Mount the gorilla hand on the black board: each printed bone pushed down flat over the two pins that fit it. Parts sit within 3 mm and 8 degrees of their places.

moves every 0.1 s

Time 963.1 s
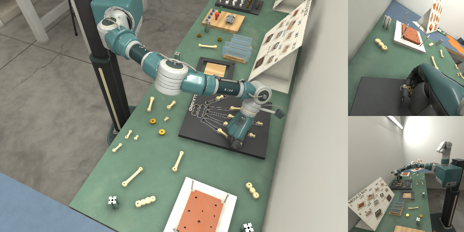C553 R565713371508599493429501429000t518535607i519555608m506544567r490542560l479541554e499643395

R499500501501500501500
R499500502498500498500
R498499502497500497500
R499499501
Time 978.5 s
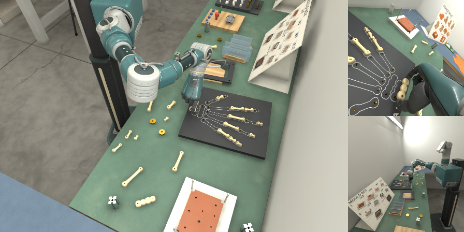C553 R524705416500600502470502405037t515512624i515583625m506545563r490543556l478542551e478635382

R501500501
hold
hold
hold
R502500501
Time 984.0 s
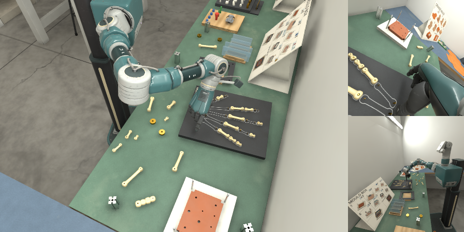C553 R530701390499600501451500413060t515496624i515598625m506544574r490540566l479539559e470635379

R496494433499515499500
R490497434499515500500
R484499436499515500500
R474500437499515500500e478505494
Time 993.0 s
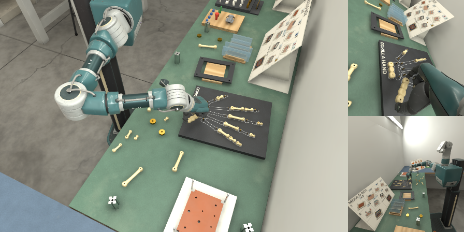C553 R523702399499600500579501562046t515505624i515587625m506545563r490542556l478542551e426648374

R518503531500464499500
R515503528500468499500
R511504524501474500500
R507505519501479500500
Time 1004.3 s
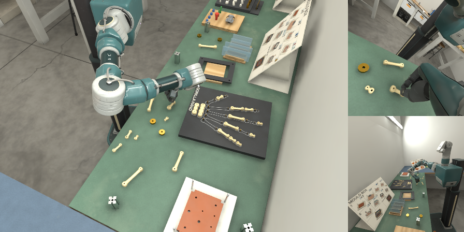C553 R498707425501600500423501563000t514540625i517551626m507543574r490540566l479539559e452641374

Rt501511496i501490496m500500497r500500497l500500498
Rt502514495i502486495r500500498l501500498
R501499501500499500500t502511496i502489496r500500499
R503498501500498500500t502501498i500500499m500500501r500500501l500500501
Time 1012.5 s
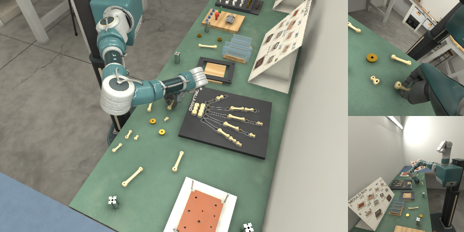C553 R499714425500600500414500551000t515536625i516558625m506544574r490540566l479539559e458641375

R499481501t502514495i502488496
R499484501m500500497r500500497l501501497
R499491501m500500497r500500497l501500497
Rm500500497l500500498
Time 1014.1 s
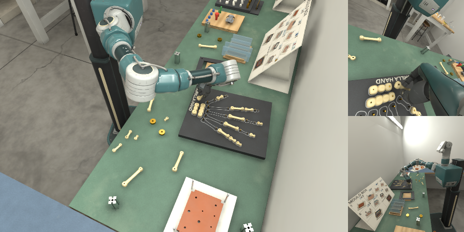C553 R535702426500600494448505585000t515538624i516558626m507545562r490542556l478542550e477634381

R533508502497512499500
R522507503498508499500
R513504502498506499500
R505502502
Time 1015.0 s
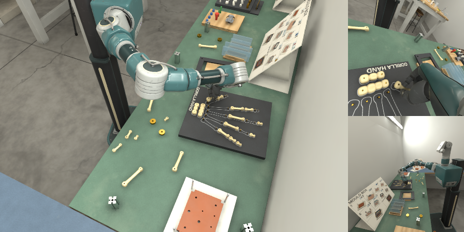C553 R544705427500600491459508591000t515538624i516558626m507545562r490542556l478542550e484635385

R498502501500501500500
R499502502
R499502503
R499502502
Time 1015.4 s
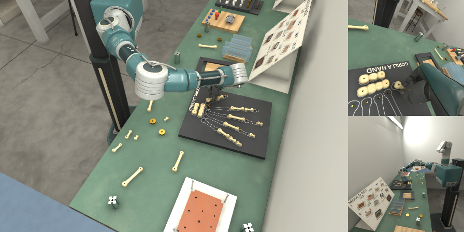C553 R544706427500600491459508591000t515538624i516558626m507545562r490542556l478542550e484636385

R499502503
R500503503e503499502
R500503502
hold
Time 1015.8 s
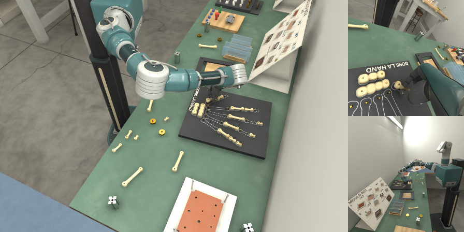C553 R544708427500600491459508591000t515538624i516557626m507545562r490542556l478542550e484636385

hold
hold
R499503501500500499500
R499506500501500497500
R498507501502500496500
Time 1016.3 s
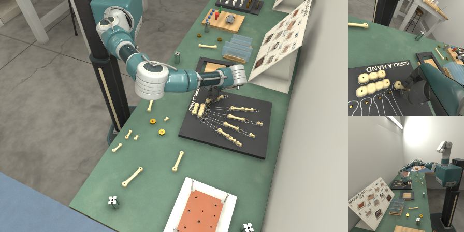C553 R544709427501600491459508591000t516538624i516557626m507545562r490542556l478542550e484636385

R498505502
R499503503
R499502502500500499500
hold
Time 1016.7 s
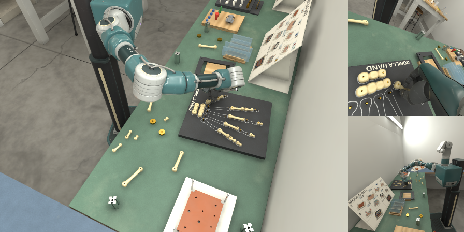C553 R543710427504600493459508591000t516537624i517557625m507545562r490542556l478542550e482637384

hold
Rt502510497i501492497r500501500
Rt500503499i500497499
Rt500499500i500501500r500499500
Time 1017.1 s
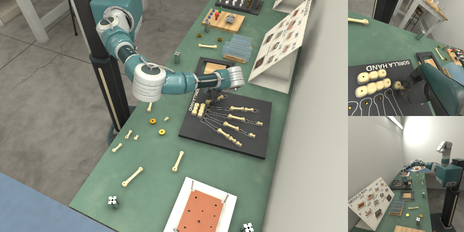C553 R543710427505600493459508591000t516536625i517556625m507545562r490543556l478542550e482637384

R500501501t500499500i500502500r500499500
Rt500499499i500503500
Rt500499499i500504500
Rt500498500i499504501
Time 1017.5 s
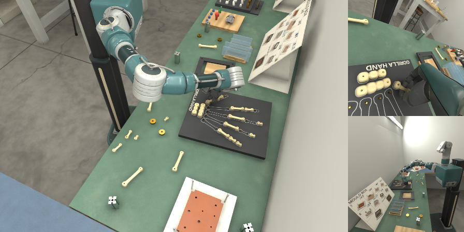C553 R544710427504600493459508591003t516534624i517558624m507545562r490542556l478542550e482637384

Ri499505501
hold
Ri499505501
R499500501i499505501
R498495501i499506502
R498490500
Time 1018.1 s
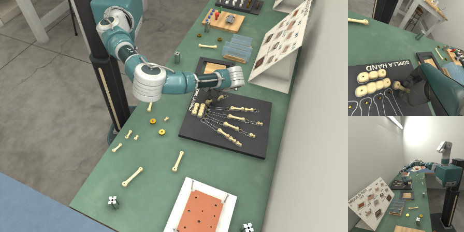C553 R544709427504600493459508591007t516532624i516563626m507545562r490542556l478542550e482637384

R498485500i500501501m500500502r500500501l500499501
R498482500i500498499r500498503l500499503
R498481501i500497499m500500505r500499506l501498506
R498482501t499500500m500499508r500499504e498492500
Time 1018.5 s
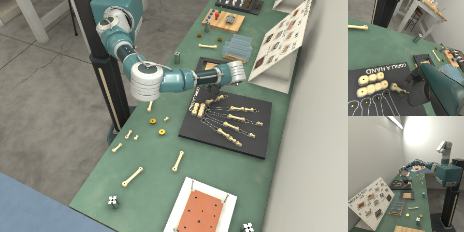C553 R543702427505600493460508591006t516532624i516562626m507545566r491540561l479540555e480635383

R499489501l500500502
Rm500501504r500500502l500500502
Rm500500502l501499503
Rm499500502r500500502
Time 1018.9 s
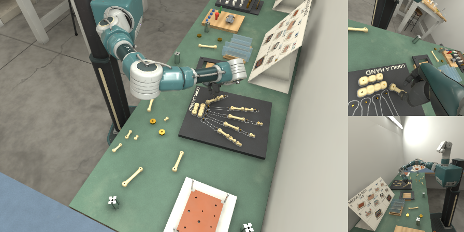C553 R543700427504600493460508591006t515532624i516562626m507544572r491540563l479539558e480634383

Rr499500502l500500502
Rm500500501r499500502 B501503496
Rr500500502 B503511486
R499499502 B507524471
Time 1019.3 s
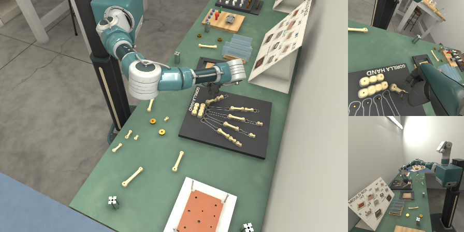C553 R542701426504600493462508592005t515532624i516561626m506544574r490540566l479539560e479634384

Rm500500501 B512537455
B516548442
B519555431
B521560425
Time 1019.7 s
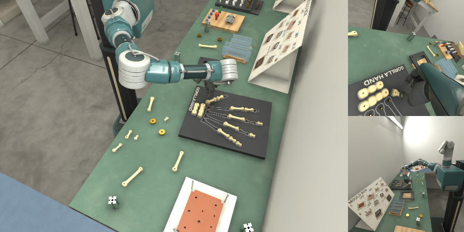C553 R539700428503600492477508597005t515532624i516561626m506544574r490540566l479539560e471633395

B522562422
B522561423
B520557427
B518551435
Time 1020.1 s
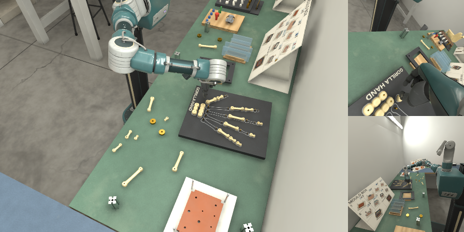C553 R534700429501600492499508600005t515532624i516561626m506544574r490540566l479539560e460634411

B515542446
B511532460
B506519475
hold
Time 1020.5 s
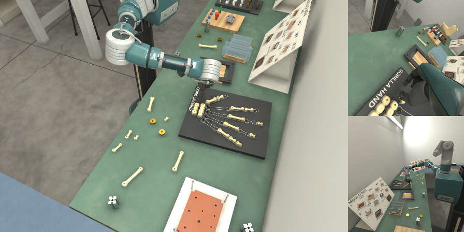C553 R532700430500600492509508599005t515532624i516561626m506544574r490540566l479539560e455634422

hold
hold
hold
hold
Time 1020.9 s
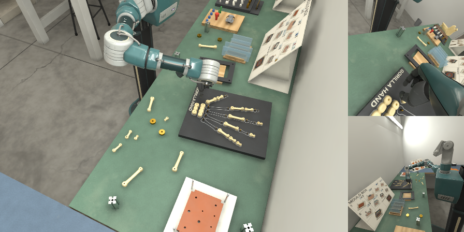C553 R531700429500600492509508599005t515532624i516561626m506544574r490540566l479539560e455634422

hold
hold
hold
R498498495500504500500t500499500i499501500
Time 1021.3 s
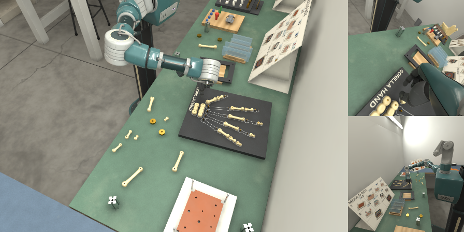C553 R531700430500600492509508599005t515532624i516561626m506544574r490540566l479539560e455634422

R495497486501510500500t500497500i499503500
R489496471501520500500
R483496459501529500500
R478495450501535499500e469503503
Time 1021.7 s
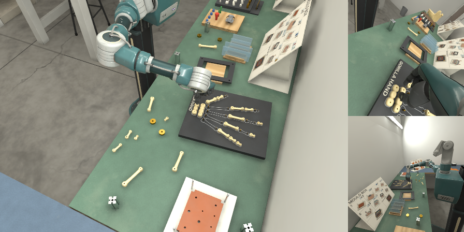C553 R526699416498600494539507592010t515529624i515564625m506544575r490540566l479539560e448635422

R476495446501538499500
R478496446500539499500
R481498447500539500500
R482501447500539499500
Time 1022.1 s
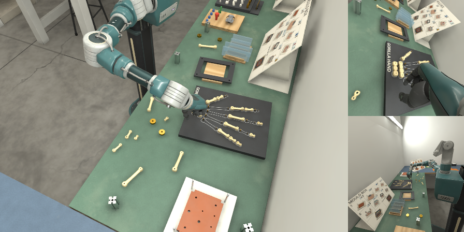C553 R518698394496600497581505558010t515529624i515564625m506544575r490540566l479539560e437637424

R481503446500540499500e487502503
R479507445500540499500
R480510445499539499500
R481516447499537499500
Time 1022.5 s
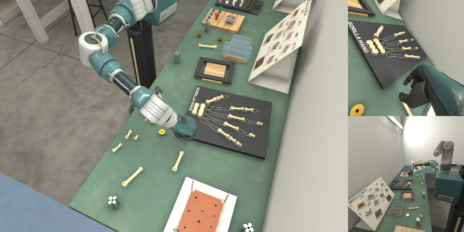C553 R510702371497600500600503507010t515529624i515564625m506544575r490540566l479539560e432638425

R482518450499535499500
R484515458499530499500e506504498
R487511468499524499500e506500499
R491506481498516499500
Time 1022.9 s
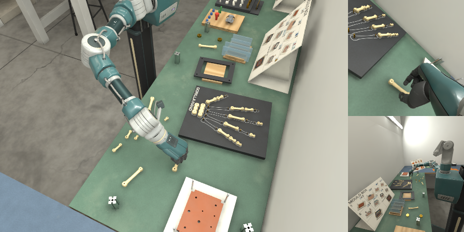C553 R503708355498600501595502468010t515529624i515564625m506544575r490540566l479539560e433640425

R493504490498510499500
R496502496
hold
hold
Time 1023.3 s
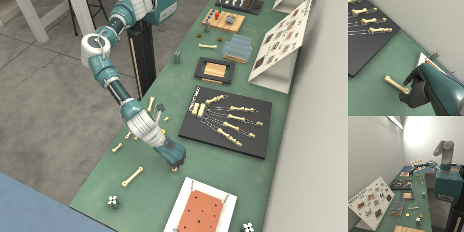C553 R502709353499600500593501463010t515529624i515564625m506544575r490540566l479539560e433640425

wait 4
R499498502
hold
hold
hold
R507503507
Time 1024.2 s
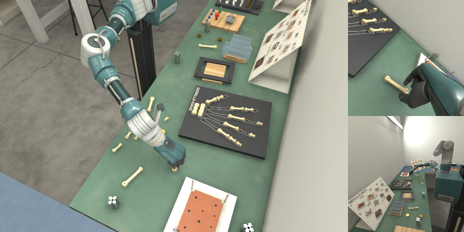C553 R502708353499600500593501463010t515529624i515564625m506544575r490540566l479539560e433640425

R513507510e505505498
R511511509e505508498
R504511504500501500500
R500511503500501500500
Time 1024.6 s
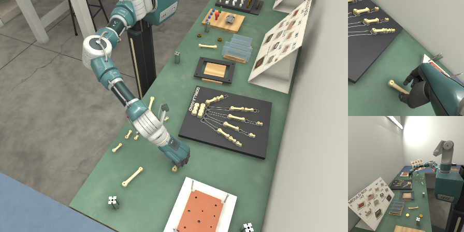C553 R506712355499600500593501463010t515529624i515564625m506544575r490540566l479539560e434642424

R499509503
R500507503
R500503502
hold
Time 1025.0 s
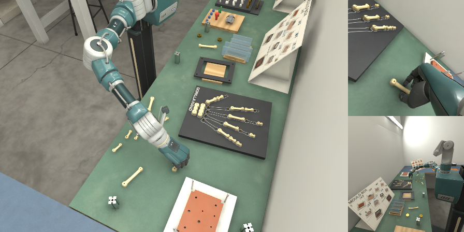C553 R506715355499600500593500462009t515529624i515563625m506544575r490540566l479539560e434643424

hold
Rt500506500i500496500
hold
Rt500506500i500495500
Rt500505500i501494500
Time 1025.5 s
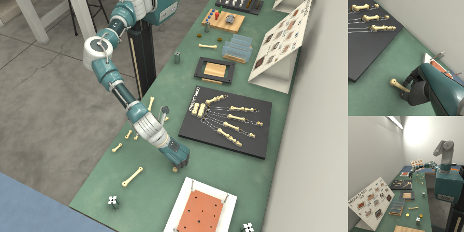C553 R506715355500600499593500462004t515534625i515562626m506544574r490540566l479539560e434643424

Rt500505500i501494500
Rt500505500i501492500
Rt500503499i501494498
R498500503t501507497i502489496m500499498r500500498l500500498
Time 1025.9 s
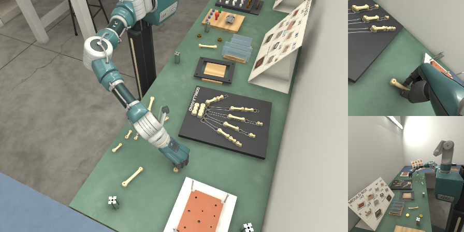C553 R506715355500600499593500462000t515537625i515559627m506544574r490540566l479539560e434643424

R498496503t502512495i503485494m500500497r500500497l501500497
R499491503t502514495m500500497r500500497
R500485502m500500497r500500497l501501497
R500481503m500500497r500500497
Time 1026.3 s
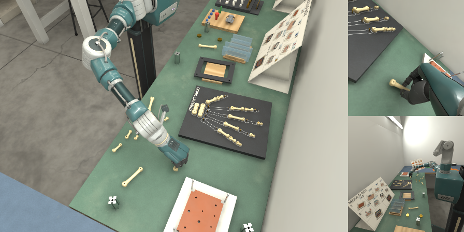C553 R505712355499600500593501462000t515537624i517557626m506544571r490540562l479539556e433642425

R500484503m500500497r500500497l500500498
R500490502m500500497r500500497l500500498
R500497502
Rm500500497r500501498l500501498
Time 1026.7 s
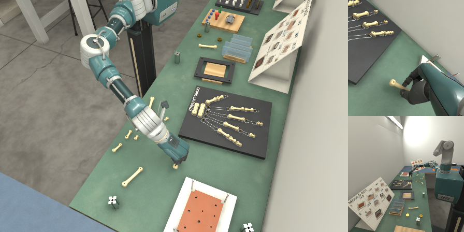C553 R505708356499600500593501462000t515537624i517557626m506544567r491540559l479540553e432641425

hold
R501498503m500500497r499501498l500501498
R504496506500504500500
R508494511500510500500
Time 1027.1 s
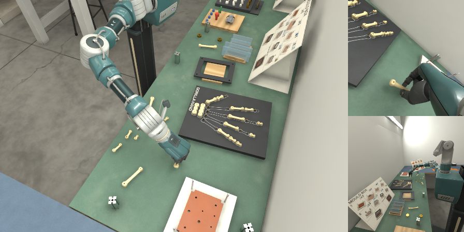C553 R507708357499600500591501459000t515537624i517557626m507544564r490541557l478541551e432641425

R513491518500517501500t502514495m500501499r500502499l500501499
R517489524500523501500
R521488527500527501500
R523490528500528500500e502495500
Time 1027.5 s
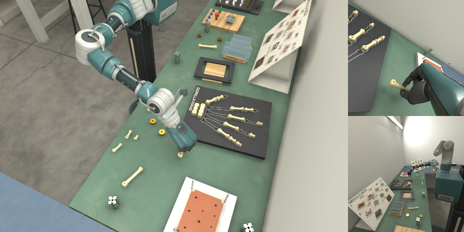C553 R514704366498600501574502432000t515538624i517557626m507545563r490543556l478542551e429637426

R524490528500529500500e509500497
R524492530500533500500e516500495
R526492533500537500500
R527495537500539500500
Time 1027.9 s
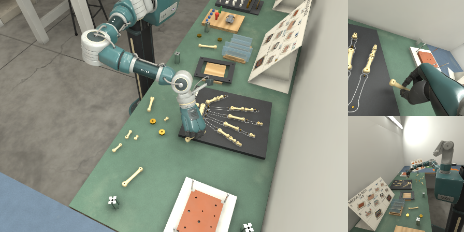C553 R522701376498600501542502409000t515538624i517557626m507545563r490543556l478542551e435636425

R527498538500539501500
R527502538500539501500t503513495
R527505537500539501500e560492497
R524506535501536501500e557496500
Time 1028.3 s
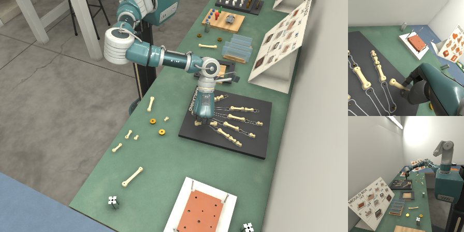C553 R535702392499600502483501401000t516538624i517557626m507545563r490543556l478542551e455632422

R521505532501532500500e552498503
R517505526501527500500
R514506519501521501500
R510505513501514501500
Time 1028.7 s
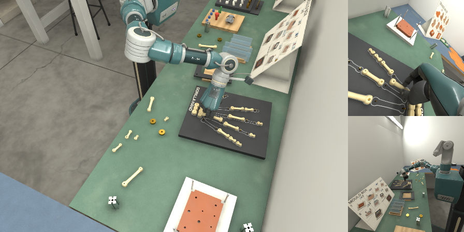C553 R542704401500600503450502413000t516538624i517557626m507545563r490543556l478542551e473632423

R507503509501509500500e517498504
hold
R501499503
hold
hold
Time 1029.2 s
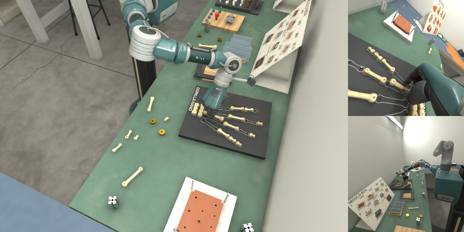C553 R543705403500600504446503416000t516538624i517557626m507545563r490543556l478542551e477631424

hold
hold
R500500500
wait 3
R502500501500498500500
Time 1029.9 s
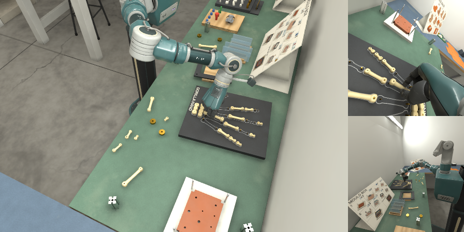C553 R543705402500600504446503416000t516538624i517557626m507545563r490543556l478542551e477632424

R503501501500497500500
R503501502499497500500
R501501502
R500501502
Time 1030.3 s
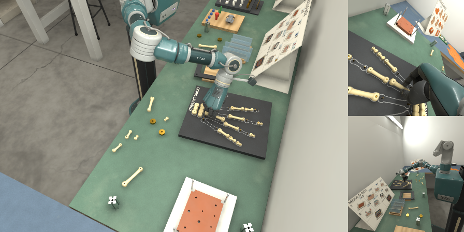C553 R544706402500600503449503414000t516538624i517557626m507545563r490543556l478542551e478632424

R499502501
R499502500
R499503500
hold
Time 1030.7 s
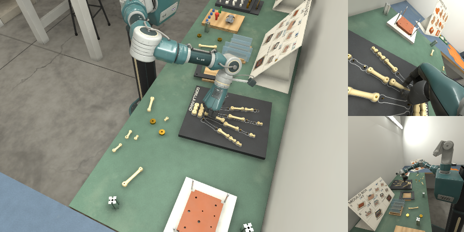C553 R544707402500600503449503414000t516538624i517557626m507545563r490543556l478542551e478632424

R500502501
hold
hold
R499500501500500499500
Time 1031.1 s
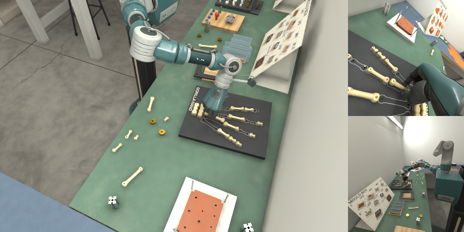C553 R544707402500600503449502414000t516538624i517557626m507545563r490543556l478542551e478632424

R499498501
hold
R499499502499500499500
hold
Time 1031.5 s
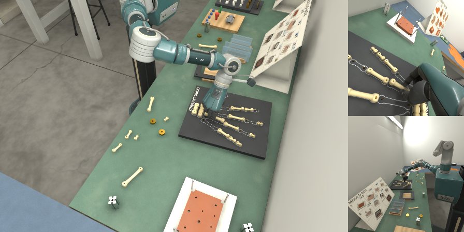C553 R544707402501600503449503414000t516537624i517557626m507545563r490543556l478542551e477632424

R499500502
hold
R499501502
R500501502500501500500
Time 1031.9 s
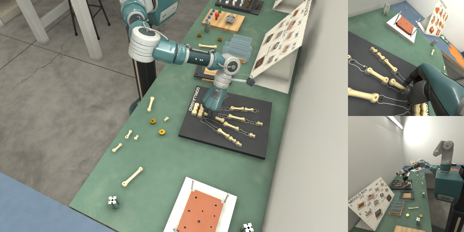C553 R543707402502600502449503414000t516537624i517557626m507545563r490543556l478542551e476632424

R500502502
hold
R500500501
hold
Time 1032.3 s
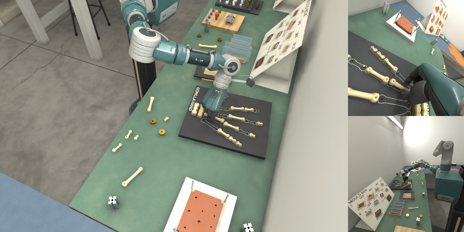C553 R543708402502600502448503415000t516537624i517557626m507545563r490543556l478542551e477633424

hold
R500502501
R500505502
R499506502
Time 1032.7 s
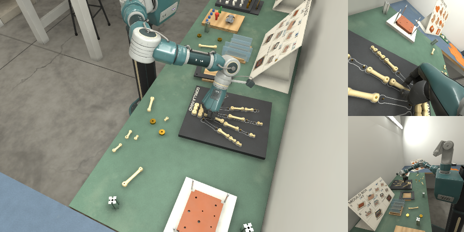C553 R543709402502600502448503415000t516537624i517557626m507545563r490543556l478542551e477633424

R499505502499500499500
R499503501
hold
hold
